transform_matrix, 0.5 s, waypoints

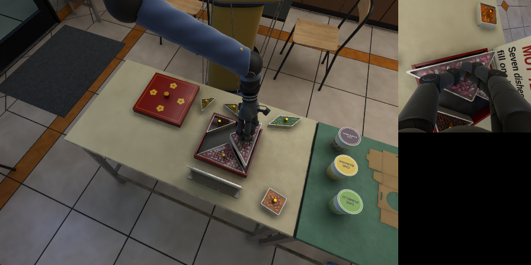R 754 0 921, 47 11 -87, 71 -63 31, 0, tips 0 -8 174, 15 2 174, -15 20 178. Base. Camera 1228 -213 1817, -48 -1 -88, -2 100 0
matrix: 0.522 0.709 0.474 0.754 0.765 -0.635 0.108 0.000 0.377 0.306 -0.874 0.921; gripper: 0.000; thumb: 0.000 -0.008 0.174; index: 0.015 0.002 0.174; middle: -0.015 0.020 0.178
base: 0.000 0.000 0.000

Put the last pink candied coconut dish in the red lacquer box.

matrix: 0.502 0.726 0.470 0.758 0.775 -0.619 0.129 0.005 0.384 0.299 -0.873 0.909; thumb: 0.000 0.009 0.165; index: 0.015 -0.008 0.170; middle: -0.015 -0.001 0.170
